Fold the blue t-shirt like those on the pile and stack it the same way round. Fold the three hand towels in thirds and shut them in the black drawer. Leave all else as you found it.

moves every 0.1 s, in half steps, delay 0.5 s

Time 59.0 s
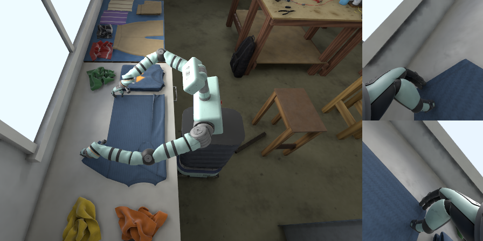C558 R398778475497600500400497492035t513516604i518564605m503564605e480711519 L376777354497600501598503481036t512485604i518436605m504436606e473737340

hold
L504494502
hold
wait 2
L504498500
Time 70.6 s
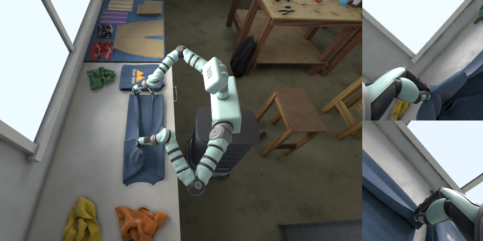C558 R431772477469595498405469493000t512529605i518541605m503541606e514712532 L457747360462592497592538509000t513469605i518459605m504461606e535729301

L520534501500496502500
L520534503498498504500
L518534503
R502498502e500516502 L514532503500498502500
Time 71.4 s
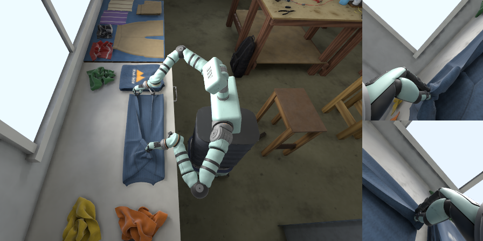C558 R431773477466594498406466493000t512529605i518541605m503541606e514712532 L468764361455589493588546515000t512469605i518458605m504461606e541740300

hold
hold
hold
hold
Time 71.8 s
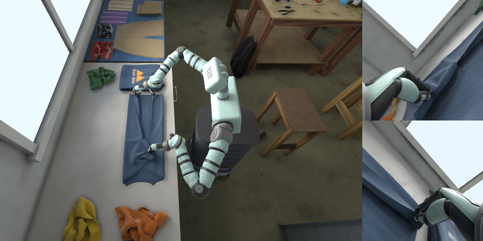C558 R431774478466594498406466493000t512529605i518541605m503541606e515715533 L470770361454588492587547516000t512469605i518458605m504461606e542745301

L500498500
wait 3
R504498500 L502502500
R506500502500500498500 L500506500500500498500
R506502502 L500506498
R506500502 L500506498502500498500
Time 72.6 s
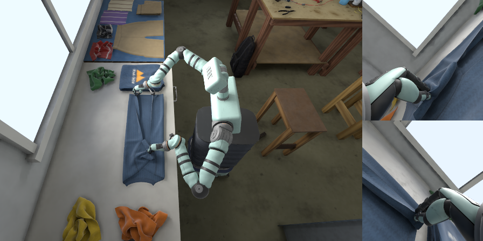C558 R431773478466594498406466493000t512529605i518541605m503541606e515715533 L469770361454588492587547516000t512469605i518458605m504461606e542745301

R508500502 L500506500502500496500
R508500502 L502506500
hold
hold
hold
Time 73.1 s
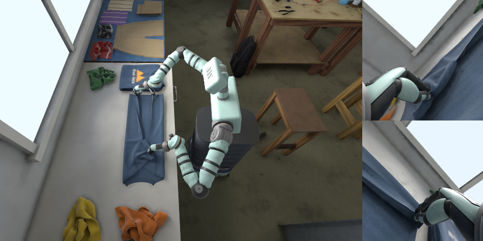C558 R432774478467594498406467493000t512529605i518541605m503541606e515715534 L469772361455589492588545516000t512469605i518458605m504461606e542745301

Rt505538479i497477487m501486492 Lt505462478m501513492
Rt504529486i498485492m501493494 Lt504472486i498515492m501506495
Rt501509496i500504500m500507499 Lt501493496i500496500m500492499
Rt500493499i500510499m499514500 Lt500509499i499490499m499484499
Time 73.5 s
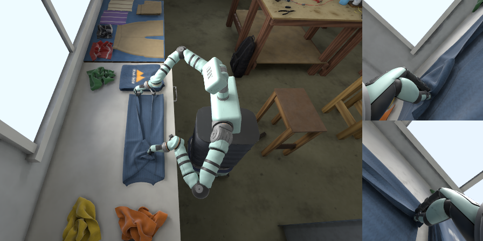C558 R433775478467594498406467493000t512529605i518541605m503541606e515715534 L469774361457590493588544516000t512469605i518458605m504461606e543745301

Rt500490500i500515500m499514500 Lt499512499i499484499m498483500
Rt500487500i499515499m499511499 Lt499514500i499485499m498487500
Rt500494500i500508500m500505499 Lt500506500i500492500m499495500
Rt500498500i500502500m500501500 Li500499501
Ri500499501 Lt500499500m500501500
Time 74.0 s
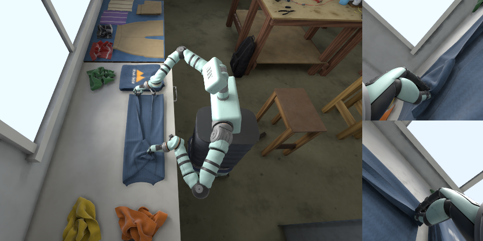C558 R433775478467594498406467493003t513531604i518546605m504548605e515715534 L469774361457590493588544516002t513468604i518454605m505453605e543745301

Rt500501500
Ri500499500
hold
hold
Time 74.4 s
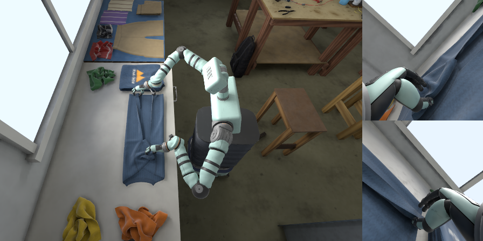C558 R433775478467594498406467493026t513520604i518559605m503558605e515715534 L469774361457590493588544517026t513480604i517441605m503442605e543745301

R514496499500500494500t500494500i500506500m500506500 L510492500500502492500t500506501i501494500m500494501
R526496497501500488500t500492500i500508500m500508500 L520488501501502486500t500508501i501492500m500492501
R530496499501500486500e502476498 L522484503503500484500t500507500m500493500
R530494501501500484500e502476498 L522484503503500484500i500497500
R524490501501500486500 L522480503501502484500
R522486501501500488500 L520476503501506484500
R520476503503500488500 L518470501503506484500
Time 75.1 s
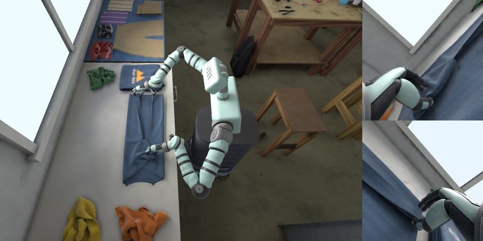C558 R434774478470595498405469493030t513518604i518561605m503561605e516714534 L470773361460591493590540516030t512482605i518439606m503439606e542744300

R518470503503500488500 L520468501503506484500
R518464503501498488500 L518466501503506486500
R516458501501498488500 L516464501503506486500
R512456501501500488500 L512464501501504484500
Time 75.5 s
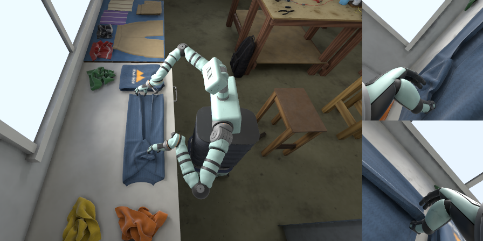C558 R440774478480598498402479493040t513513604i518565605m503566605e517710535 L475770361471596495594529515040t512487604i518434606m503434605e542739299

R510456500500502490500 L508462502501504486500
R506456500500500490500 L506462502503504488500
R504458500500500492500 L504466500502504490500
R504474500500500496500 L502478500500504494500
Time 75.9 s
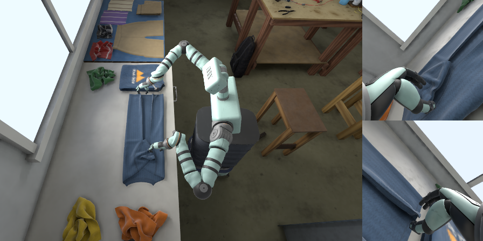C558 R444767479488599499401488492040t513513604i518565605m503566605e519704535 L479764362482598498598518511040t512487604i518434606m503434605e542730298

R502490500
hold
L502498500
hold
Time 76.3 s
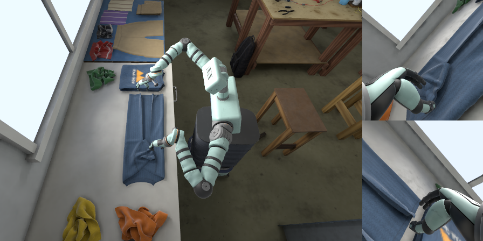C558 R446758478496600499400496492040t513513604i518565605m503566605e520699535 L481756362492600500599508508040t512487604i518434606m503434605e542723298

hold
L488498501500496494500
L474498503502494490500
R502498500 L468500505503494488500
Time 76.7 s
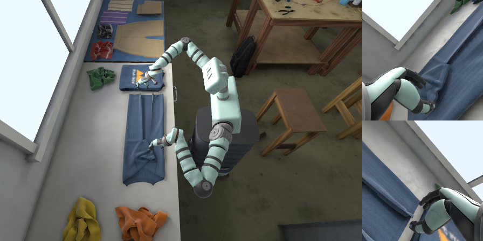C558 R446756478497600499400497492040t513513604i518565605m503566605e520697534 L481755362494600500600506507040t512487604i518434606m503434605e542721298

L466504504501494488500
L466504506501494488500
L468504507503494486500
L468506507503494486500
L468508507503492486500
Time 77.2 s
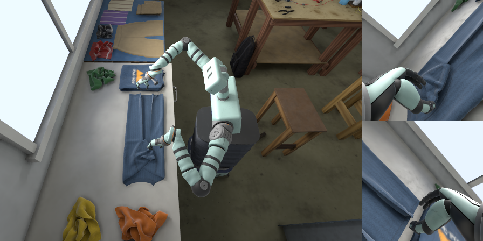C558 R446756478497600499400497492040t513513604i518565605m503566605e520697534 L477755362499600501600501510040t512487604i518434606m503434605e536724300

L468510507503492486500
L468512507503492486500
L466518506503492486500
L466524506503492486500
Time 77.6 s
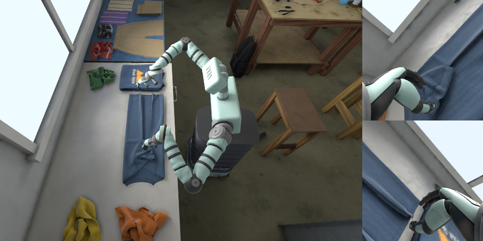C558 R446756478497600499400497492040t513513604i518565605m503566605e521697534 L470756363509600502599491514040t512487604i518434606m503434605e530726304

L476530507503492488500
L488532507502494490500
L504534506
L518534507
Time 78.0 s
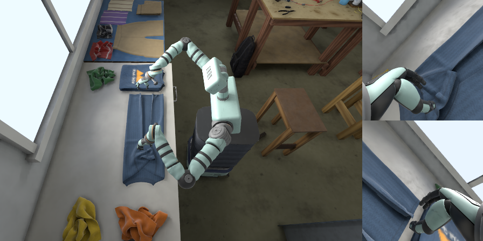C558 R446756478497600499400497492040t513513604i518565605m503566605e521697534 L462760365522598505595478520040t512487604i518434606m503434605e520729311

L528520507
L536506508
L544500510
L550500510
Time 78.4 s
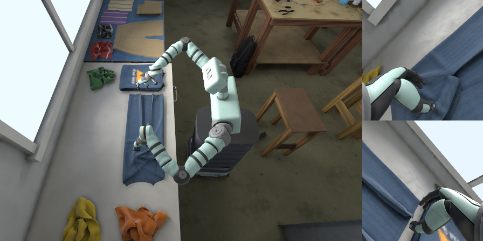C558 R446756478497600499400497492040t513513604i518565605m503566605e521697534 L457766366530595508592469524040t512487604i518434606m503434605e517732315

L552498512
L548496512e510500492
L546496512
L546496512
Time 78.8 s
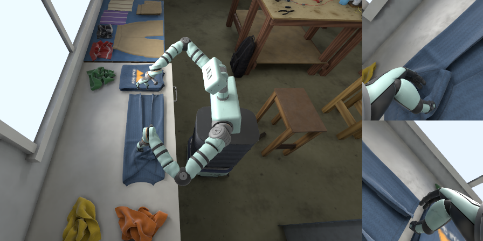C558 R446756478497600499400497492040t513513604i518565605m503566605e521697534 L462772368530595508592469524040t512487604i518434606m503434605e519734313

L546498510
L544496510
L540494508
L538490508
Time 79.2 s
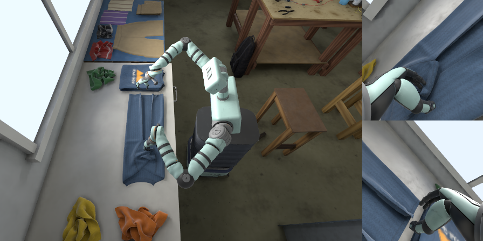C558 R446756478497600499400497492040t513513604i518565605m503566605e521697534 L473772370529595508592470524040t512487604i518434606m503434605e522732310

L534478508
L530468509
L520464509500502502500
L508466508498504508500
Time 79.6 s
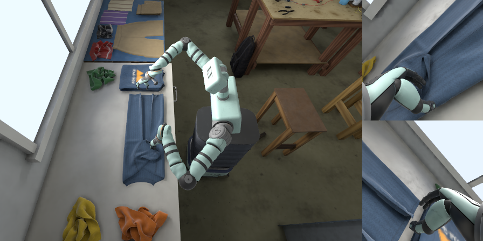C558 R446756478497600499400497492040t513513604i518565605m503566605e521697534 L482772373529595508592470524040t512487604i518434606m503434605e525730308

L501468512498504510500
L499468516497504512500
L497468518497504512500
L497468520497506512500
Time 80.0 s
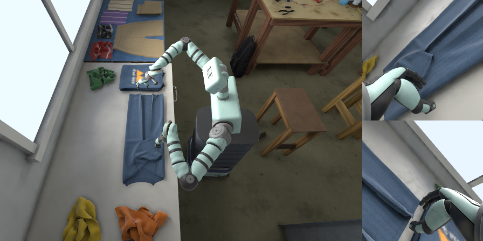C558 R446756478497600499400497492040t513513604i518565605m503566605e521697534 L490767375529595508592470524040t512487604i518434606m503434605e526724307

L497468520498506510500e479498517
L495472520500504510500
L495482512500502506500
L500492504
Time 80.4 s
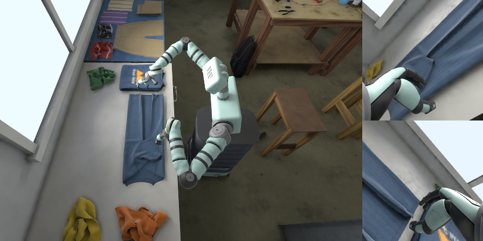C558 R446756478497600499400497492040t513513604i518565605m503566605e521697534 L490761377522598505595478521040t512487604i518434606m503434605e523721309

hold
hold
hold
B501493505
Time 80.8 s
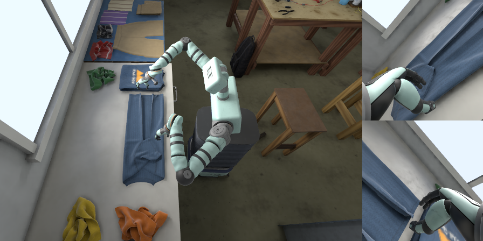C558 R446756478497600499400497492040t513513604i518565605m503566605e521697534 L488755381514599503597485518040t512487604i518434606m503434605e520719312

B503482514
B506471524
B509460532
B511450539
B512444544
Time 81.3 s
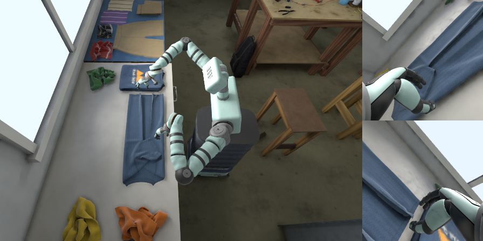C558 R446756478497600500400497491040t513513604i518565605m503566605e520697535 L488755381514599504597485519040t512487604i518434606m503434605e520719312

B513441548
B514439549
B514440548
B513445544
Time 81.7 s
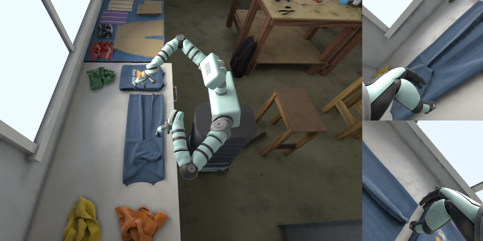C558 R440756480497600499401497484040t513513604i518565605m503566605e511697541 L489755387514599505595485526040t512487604i518434606m503434605e525719319

B511451538
B508460531
B506471523
B504483514
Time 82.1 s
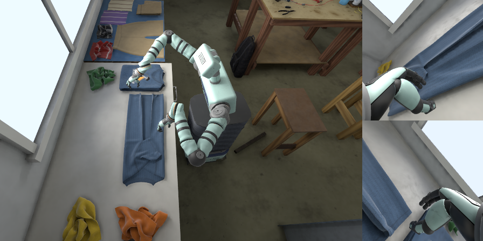C558 R428756482497600499405497470040t513513604i518565605m503566605e490697552 L490755397513599506591485540040t512487604i518434606m503434605e536719335

B500493507
B496493510
B491484521
B486473534
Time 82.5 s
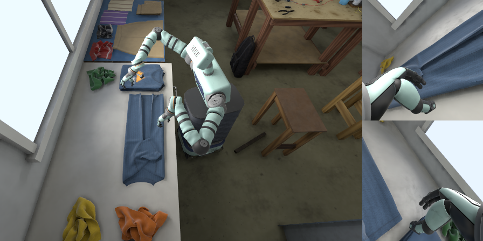C558 R417756484498600498409497459040t513513604i518565605m503566605e468697561 L489755407513599507585485550040t512487604i518434606m503434605e543719351

B482464545
B478456555
B476449564
B474444570
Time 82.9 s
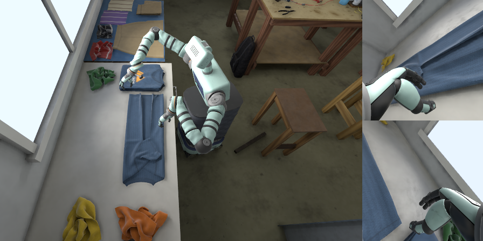C558 R417756480497600499410497456040t513513604i518565605m503566605e466697561 L492755406512599509584485553040t512487604i518434606m503434605e546719353

B473442573
B473441574
B473442573
B474445569
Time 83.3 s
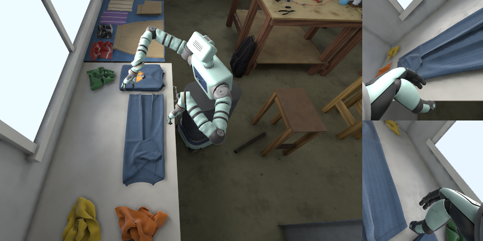C558 R423756476498600498419497441040t513513604i518565605m503566605e457697563 L509755415510599510573485566040t512487604i518434606m503434605e572719372

B476450562
B479457554
B483465544
B488474532
